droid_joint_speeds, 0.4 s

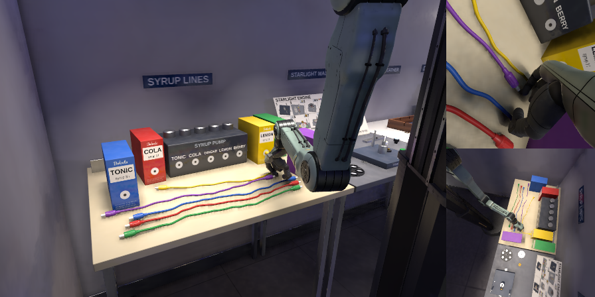R joints 71 6 93 -6 -66 -31, 220 -505 856, -39 -12 -91, 65 -73 -19, 19, tips 22 30 129, 23 82 130, 7 53 89, -14 49 80. Torso joints 767. Base. Camera 193 595 1364, 24 -91 -33, -97 -25 -1

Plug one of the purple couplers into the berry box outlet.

[-0.07, 0.00, -0.07, 0.00, 0.20, 0.11, 0.83, 0.000, 0.000, 0.000, 0.000, 0.000, 0.000, 0.000, 0.000, 0.000, 0.000, 0.000, 0.000, 0.000, 0.000, 0.000, 0.000]
